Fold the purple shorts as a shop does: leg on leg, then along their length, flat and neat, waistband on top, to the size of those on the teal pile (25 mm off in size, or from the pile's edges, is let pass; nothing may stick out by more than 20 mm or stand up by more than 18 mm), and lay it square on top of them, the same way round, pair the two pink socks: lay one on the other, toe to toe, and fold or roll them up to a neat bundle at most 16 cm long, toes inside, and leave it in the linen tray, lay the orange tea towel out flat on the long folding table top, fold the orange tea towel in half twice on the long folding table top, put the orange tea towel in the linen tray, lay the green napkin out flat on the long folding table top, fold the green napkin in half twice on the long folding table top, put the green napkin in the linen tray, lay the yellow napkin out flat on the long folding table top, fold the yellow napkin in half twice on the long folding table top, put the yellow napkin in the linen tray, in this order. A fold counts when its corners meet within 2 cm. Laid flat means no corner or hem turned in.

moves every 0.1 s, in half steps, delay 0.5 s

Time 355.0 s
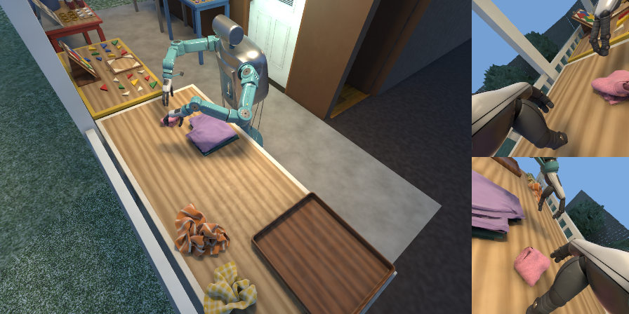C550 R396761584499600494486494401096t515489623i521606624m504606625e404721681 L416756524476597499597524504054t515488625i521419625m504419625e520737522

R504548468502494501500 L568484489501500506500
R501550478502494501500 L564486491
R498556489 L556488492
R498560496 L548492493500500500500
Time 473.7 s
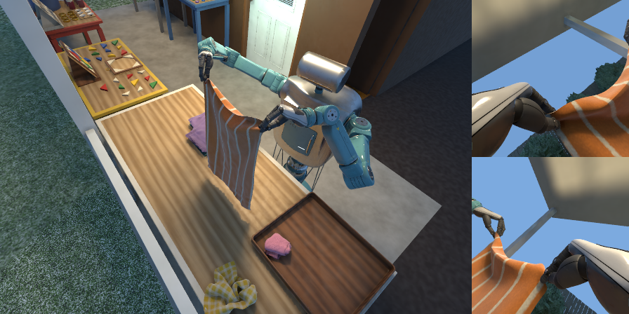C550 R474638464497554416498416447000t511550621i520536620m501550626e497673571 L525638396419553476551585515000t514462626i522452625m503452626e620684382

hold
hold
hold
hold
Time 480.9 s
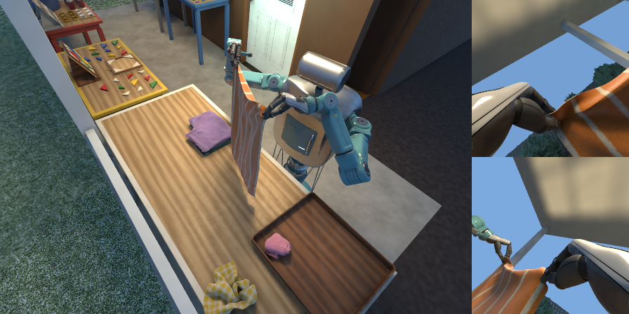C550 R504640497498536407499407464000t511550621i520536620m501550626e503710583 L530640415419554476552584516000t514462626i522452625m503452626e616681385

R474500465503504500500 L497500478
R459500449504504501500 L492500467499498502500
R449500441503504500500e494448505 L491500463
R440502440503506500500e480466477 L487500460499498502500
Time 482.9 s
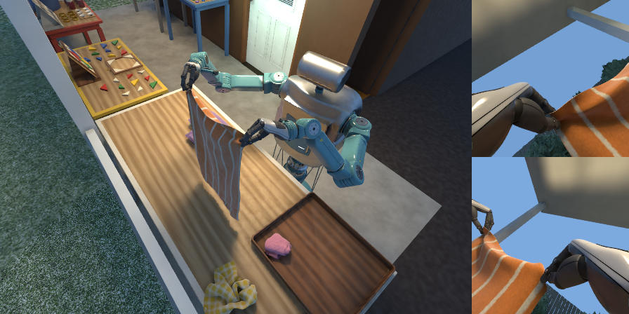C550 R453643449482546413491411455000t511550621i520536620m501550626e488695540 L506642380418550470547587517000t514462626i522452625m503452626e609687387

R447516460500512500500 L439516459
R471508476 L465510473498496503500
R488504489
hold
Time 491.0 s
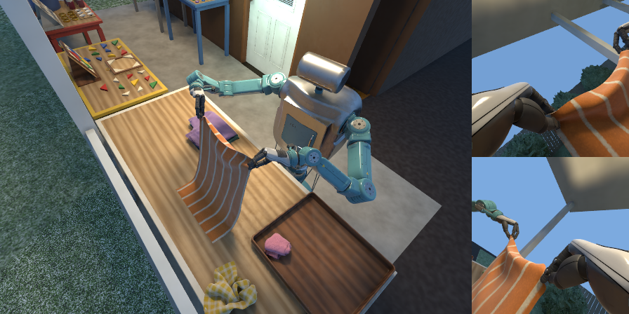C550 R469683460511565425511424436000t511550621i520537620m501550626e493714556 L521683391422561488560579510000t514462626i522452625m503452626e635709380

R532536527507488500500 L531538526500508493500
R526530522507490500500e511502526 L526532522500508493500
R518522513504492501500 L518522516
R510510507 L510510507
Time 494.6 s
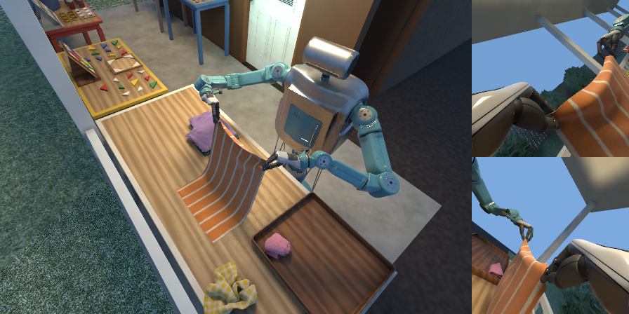C550 R483699472522573435524431431000t511550621i520537620m501550626e503710570 L536699403428570498570572503000t514462625i522452625m503452626e654704385

R500500500
hold
hold
hold
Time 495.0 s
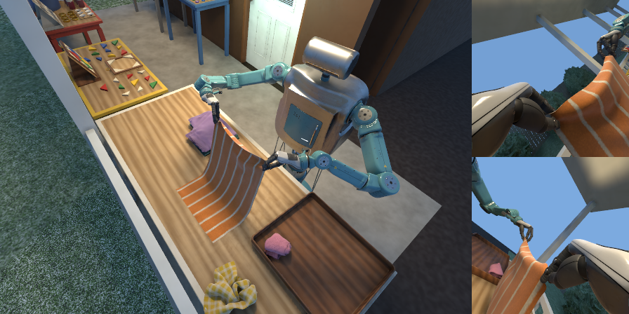C550 R483699472522573435524432431000t511550621i520537620m501550626e503710570 L536699403428570498570572503000t514462625i522452625m503452626e654704385

hold
hold
hold
R508510506503498502500 L508510506498502499500
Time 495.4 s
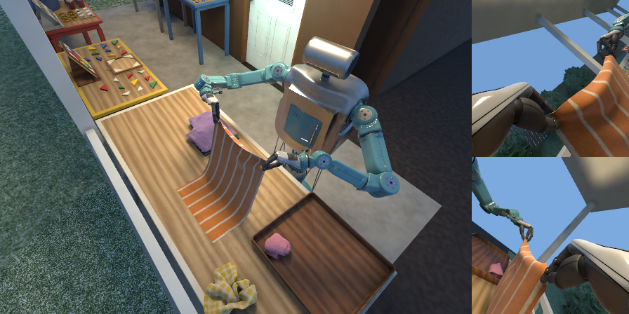C550 R483699472522573435524432431000t511550621i520537620m501550626e503710570 L536699402428570498570572503000t514462625i522452625m503452626e654704385

R518522513506494502500 L516520512500504497500
R527532520508490503500 L524532521500506497500
R532538524509486504500 L531538526500508497500
R535542527511486506500 L534542525499510494500
R536544525511486506500 L535544524499510494500
R536544525511486506500 L536546525501510496500
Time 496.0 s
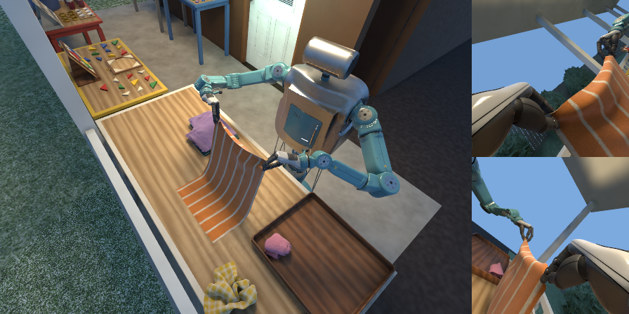C550 R484701472522574436525433430000t511550621i520537620m501550626e504710571 L537701403429570498570571502000t514462625i522452625m503452626e656704385

R534544525512484504500 L536546525501510496500
R534544525514484505500 L536544525499510494500
R534544525512486507500 L535544527499510494500
R535542527511486506500 L537544528499510494500
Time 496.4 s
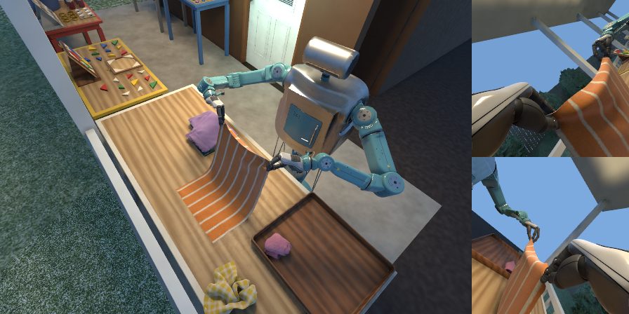C550 R491709478525579443533438429000t511550621i520537620m501550626e506711576 L543709408431572502572569498000t514462625i522452625m503452626e663705387

R535542527511486506500 L537542528499508494500
R536542525512484507500 L534542525500508493500
R538540523513480510500 L534542525499506492500
R538540523514478511500e501490506 L534542525498504489500
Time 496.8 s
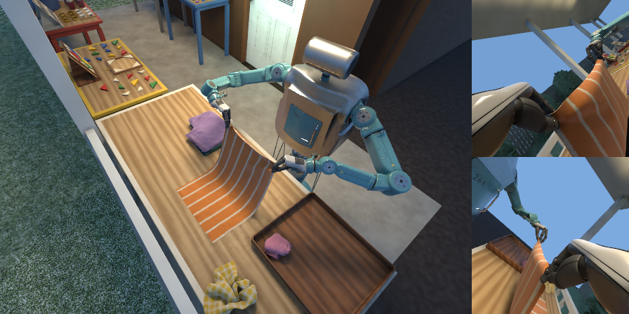C550 R498718483527584453543446428000t511550621i520537620m501550626e508711579 L551718414434574506574567492000t514462625i522452625m503452626e671705389

R539540525513478512500 L534542528498504489500
R538542526515478514500 L534542528498504489500
R538544526515476514500 L536544529498504489500
R536542525513476512500 L534542528497504488500
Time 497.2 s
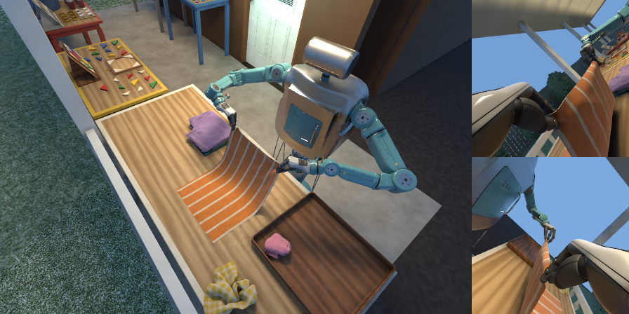C550 R506727489527589463554454429000t511550621i520537620m501550626e510710583 L558727419437577510576563488000t514462625i522452625m503452626e677704391

R536542525512478514500 L534544525497504488500
R535544527506478519500 L534544525498504489500
R537546528500476523500 L534544525498502489500
R538546526498474526500 L532546527498500489500
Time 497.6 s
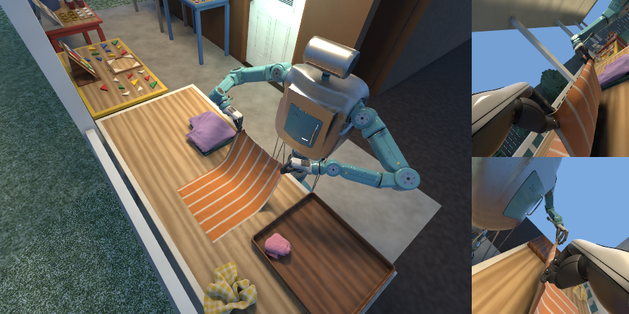C550 R514737494523594476568467435000t511550621i520537620m501550626e510709583 L566736425444582510581557485000t514462625i522452625m503452626e681705393

R536544525498476526500 L531544526498500489500
R530534520497482520500 L524536521499500492500
R521524516499486514500 L518524513499500494500
R510512507500492507500t504495502i501511504m503499499 L508512506
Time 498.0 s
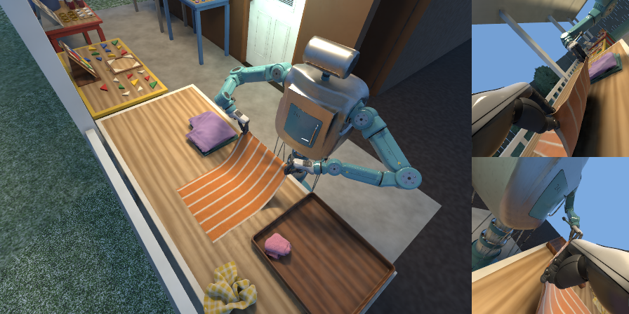C550 R521746500515598485582480446000t512550621i520537620m501550626e512709585 L573746431451586510584550482000t514462625i522452625m503452626e684705396

L503504502500500497500
R500500500t505507497i500503501m503495497
Rt506519490i499495497m502489493 L500500500
Rt506519490i499494497m501488493
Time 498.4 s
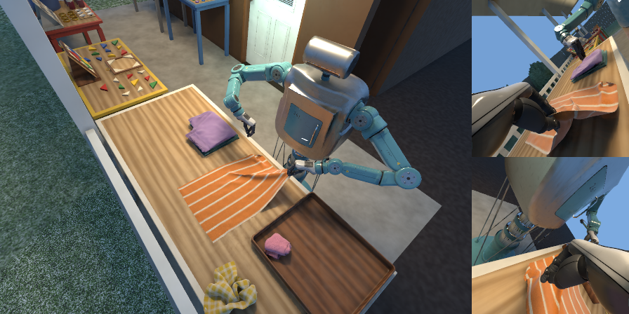C550 R528754505501599485591493459000t512550621i520537620m501550626e513708588 L579754435456590509588545482000t514462625i522452625m503452626e687708398

hold
Rm500488494
R501500498500506500500t505515492i499498498m501491495
R505500496501514498500t503499499i501509503m501501498
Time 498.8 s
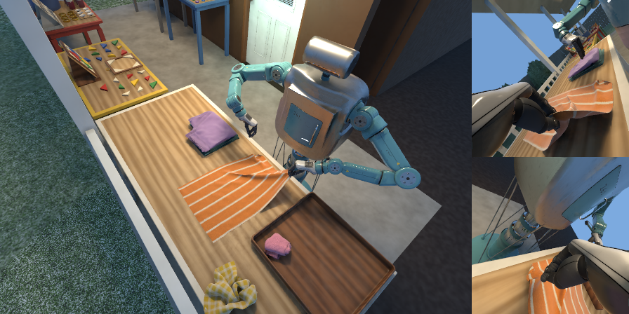C550 R528755505499599485592495462000t512550621i520539620m504553627e513708589 L580755436458590509588543481000t514462625i522452625m503452626e686708398

R510502493502524497500t502481503i501525505m500514501
R514504488504532498500t501474504i500529506m500511500
R516508485505538496500i501524505m500511500
R518512486504540495500i500515502m500506499
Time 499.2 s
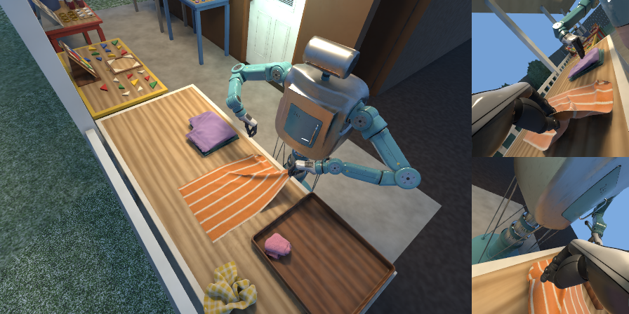C550 R528755505499599485592495461000t513551621i520538620m504552626e514707589 L580755436458590509588543481000t514462625i522452625m503452626e686708398

R518516489504540495500
R518516489504540495500
R520518487505540496500
R518520486505540496500
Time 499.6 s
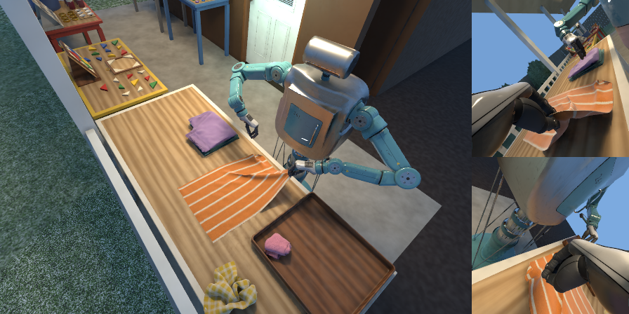C550 R531756504498599488583495444012t514535623i521560625m504564626e515706591 L580755436458590509588543481000t514462625i522452625m503452626e686708398

R518522486504540495500
R518524486504540495500
R518526486504540495500
R518526486505540496500
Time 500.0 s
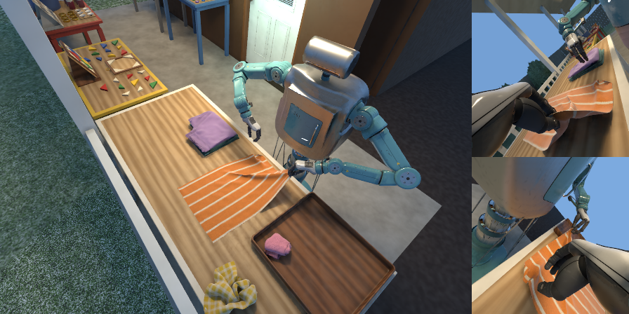C550 R534759501498600492563495423028t515526624i521568625m504568625e517708593 L580755436458590509588543481000t514462625i522452625m503452626e686708398

R518530486504540498500
R520534487501540498500
R520540487500540500500
R520544487502540501500
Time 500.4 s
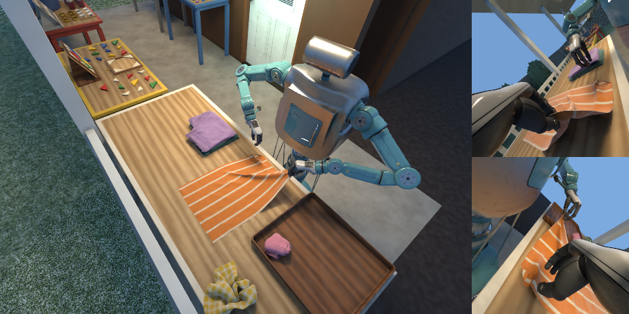C550 R538764498500600495538496408028t515525624i521568625m504569625e524716593 L580755436458590509588543481000t514462625i522452625m503452626e686708398

R517542488502536501500
R512532491500528503500
R508520496500516503500
R504508498500506500500
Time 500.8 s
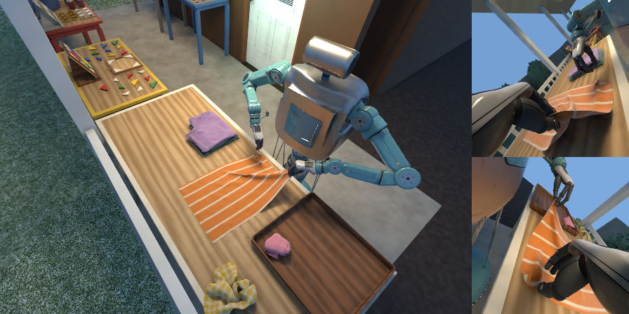C550 R542771496501600497510497401028t515525624i521568625m504569625e537727592 L580755436458590509588543481000t514462625i522452625m503452626e686708398

R500502500500502500500
hold
R500500500
hold
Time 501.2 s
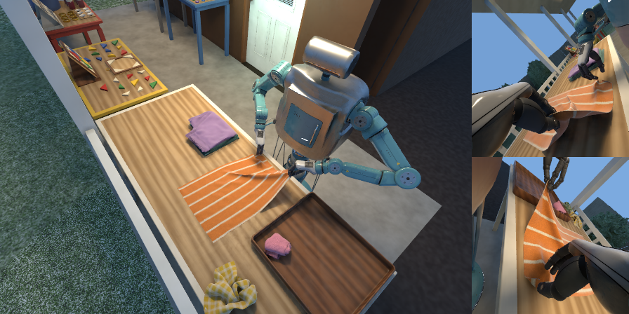C550 R545779493499600498486498401028t515525624i521568625m504569625e550735590 L580755436458590509588543481000t514462625i522452625m503452626e686708398

hold
R500506500
R500510500
R500512500
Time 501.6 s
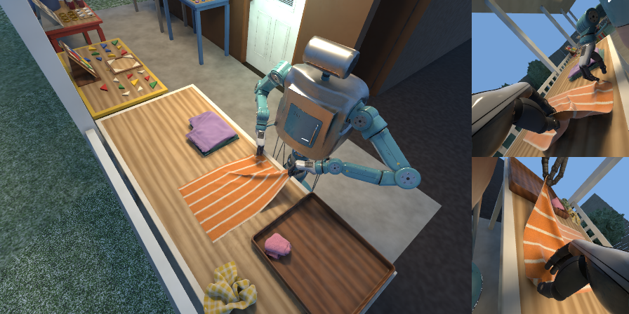C550 R545779493499600498485498401028t515525624i521568625m504569625e551735590 L580755436458590509588543481000t514462625i522452625m503452626e686708398

R500512500
R500512500
R502512501
R502512501
R502512501
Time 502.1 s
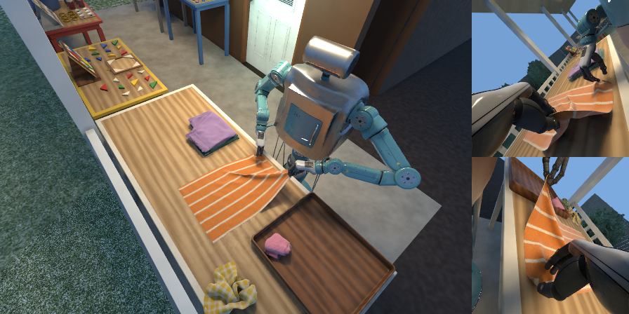C550 R545781493499600498485498401028t515525624i521568625m504569625e551735590 L580755436458590509588543482000t514462625i522452625m503452626e686708398

R500512500
R500512500
R500512500500498500500
R501512498
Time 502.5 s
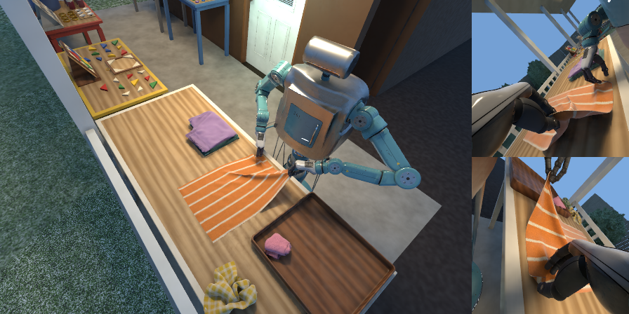C550 R545783493499600498485498401028t515525624i521568625m504569625e552735590 L580755436458590509588543481000t514462625i522452625m503452626e686708398

R500512500
R502512501
R500512503
R500512500
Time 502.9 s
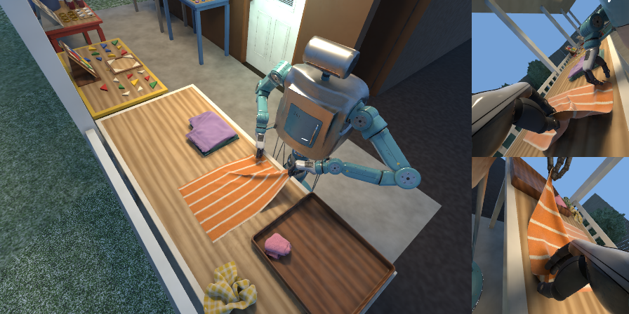C550 R546786493499600498485498401028t515525624i521568625m504569625e552736590 L580755436458590509588543481000t514462625i522452625m503452626e686708398

R500500500
hold
hold
hold
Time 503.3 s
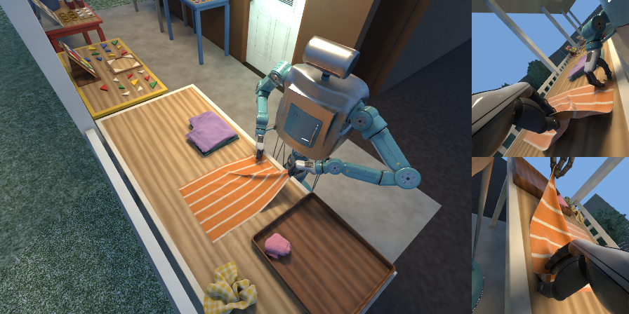C550 R546788493499600498486498401028t515525624i521568625m504569625e553736590 L580755436458590509588543481000t514462625i522452625m503452626e686708398

hold
hold
hold
hold
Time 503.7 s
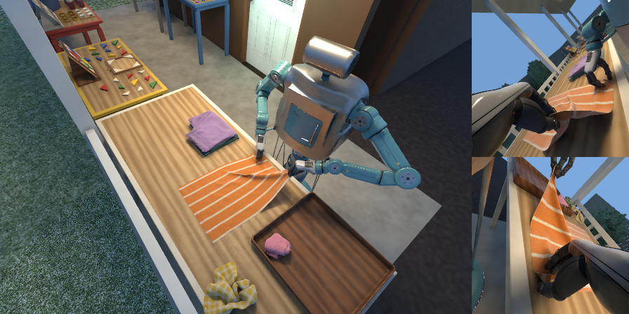C550 R546788493499600498486498401028t515525624i521568625m504569625e553736590 L580755436458590509588543481000t514462625i522452625m503452626e686708398

R500502500
R500504500
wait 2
Rt500505500i500496500m500496500
hold
Rt500505500i500496500m500496500
Rt500506499i500496500m500496500
R498502499t500506499i500496500m500496500
Rt500506500i500496500m500496500
Ri500496500m500495500
R500502500t500504500i500496500m500495500
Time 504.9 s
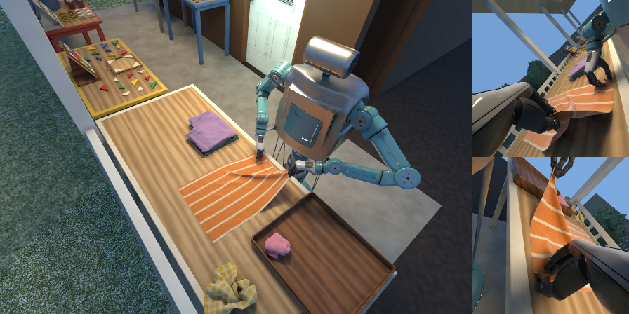C550 R546788494499600498486498401024t515527625i521565625m504565625e553736590 L580755436458590509588543481000t514462625i522452625m503452626e686708398

Rt500506500i500495500m500495500
Rt500506499i500495500m500495500
Rt500507499i500495500m500495500
Rt500507500i500495500m500495500
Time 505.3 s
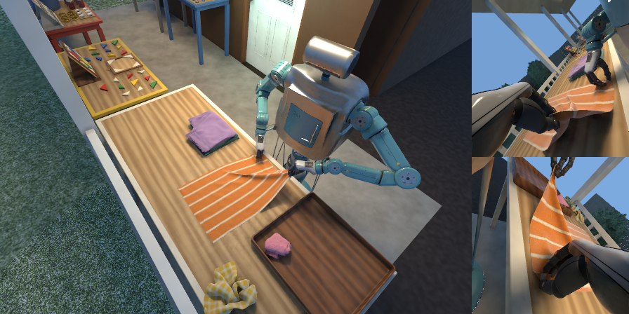C550 R546788493499600498486498401014t515532625i521560625m504560625e553736590 L580755436458590509588543482000t514462625i522452625m503452626e686708398

Ri500494499m500495500
Rt500506500i500494499m500494500
Rt501507498m500497499
Rt502518493i498488495m501494496
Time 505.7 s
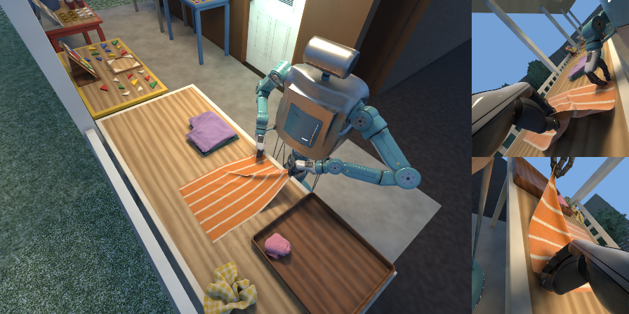C550 R546788494499600498486498401004t515536625i521555626m504554625e553736590 L580755436458590509588543481000t514462625i522452625m503452626e686708398

Rt503528488i497481492m501491494
Rt504532486i497480491m501489494
hold
hold
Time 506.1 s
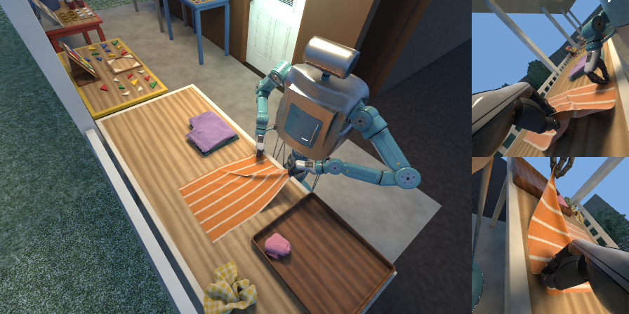C550 R546788493499600498486498401000t515538626i522553626m504551627e553736590 L580755436458590509588543482000t514462625i522452625m503452626e686708398

R499500502
R496488505494500501500 L502504501
R492474507489500502500 L503510502500498497500
R489458512483500502500 L505516504499498494500
R481446516479500502500 L505520506499498494500
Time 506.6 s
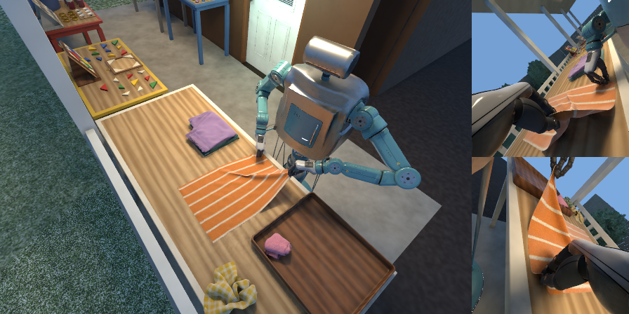C550 R546788493499600498486498401000t514539625i521552626m504552626e553736590 L580755436458590509588543481000t514462625i522452625m503452626e686708398

R476446522479500502500 L505524506499496494500
R472450524483500502500 L508526506499496494500
R468454529485500504500 L508528503499496492500
R466458532483500502500 L509528502499496492500
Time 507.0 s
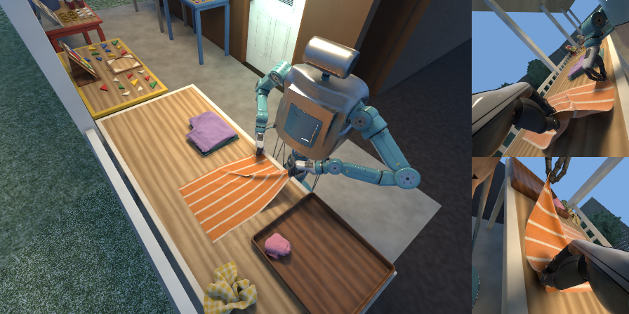C550 R544783494498600491486491401000t515540625i521552626m504552627e552732595 L581757436459591508589542482000t514462625i522452625m503452626e686709399

R473466530486500502500 L507522500499498494500
R480478520492500501500 L507516500498500496500
R490490510 L504508501500500497500
R495498504
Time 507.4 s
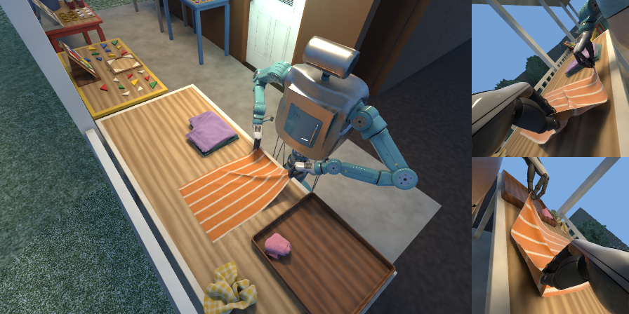C550 R538772499497597478486477404000t515540625i521552626m504552627e546719604 L582763437463593507591537484000t514462625i522452625m503452626e687712401

L500500500
hold
hold
hold
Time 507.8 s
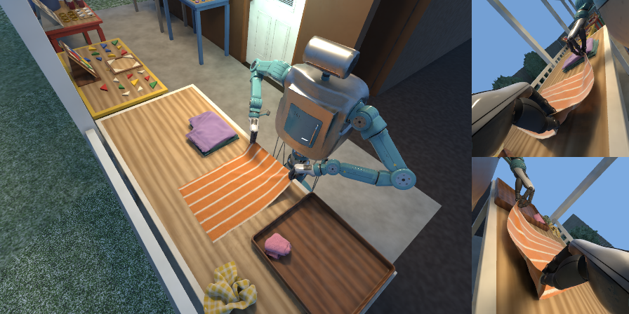C550 R534767503496596471486471405000t515540625i521552626m504552627e543708609 L584766437466594506593534485000t514462625i522452625m503452626e687713401

hold
R499502502
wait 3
R505508506 L506512502
R512518514 L514522505
R520528520497498500500 L521534508498500499500
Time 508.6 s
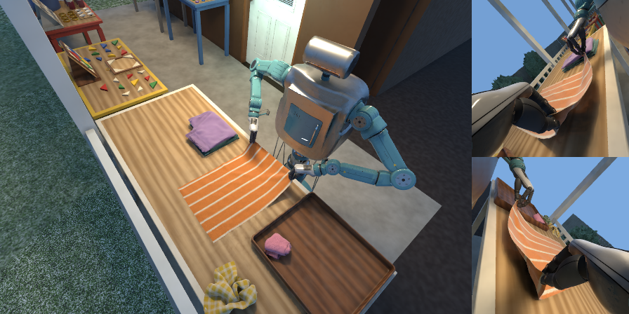C550 R534767503496596471486471405000t515540625i521552626m504552627e543708609 L584766437466594506593534485000t514462625i522452625m503452626e687713401

R523536522 L523542510500500497500
R522542524500498500500 L521546508500500497500
R519544522500498500500 L520546507500500497500
R518546516 L518548506498498496500
